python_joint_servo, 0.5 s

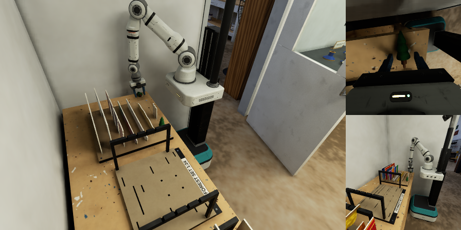R joints 32 44 133 -1 10 62, 340 -174 3, -12 7 -99, -99 5 12, 58. Torso joints 580. Base. Camera 738 1008 816, -40 -67 -63, -88 47 6
arm.servo_j([0.555, 0.767, 2.329, -0.010, 0.182, 1.077])
arm.gripper.move(0.058)
torso.move(0.580)
base.move(0.000, 0.000, 0.000)

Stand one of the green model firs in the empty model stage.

arm.servo_j([0.554, 0.767, 2.328, -0.010, 0.182, 1.079])
arm.gripper.move(0.006)
